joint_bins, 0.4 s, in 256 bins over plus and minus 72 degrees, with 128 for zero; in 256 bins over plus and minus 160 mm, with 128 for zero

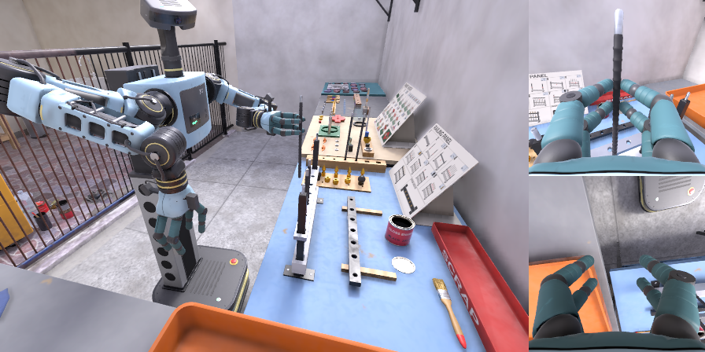R joints 43 126 -58 130 105 -67 -71, 272 -460 222, 0 0 -100, 18 98 0, 59, tips 19 -38 131, 19 37 131, -19 37 131, -19 -37 131. L joints 62 25 -82 127 160 75 -12, 493 -61 370, 92 -39 0, -39 -92 0, 7, tips 19 12 130, 19 -12 131, -19 -13 131, -19 11 132. Torso joints 692. Base. Camera 557 -865 618, -20 86 -47, 98 21 -3

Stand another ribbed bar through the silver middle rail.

128 128 128 128 128 128 128 135 128 128 128 128 128 128 128 128 128 128 128 128 130 116 129 107 128 119 130 0 128 128 128 128 128 128 128 128 128 128 128 128 128 128 128 128
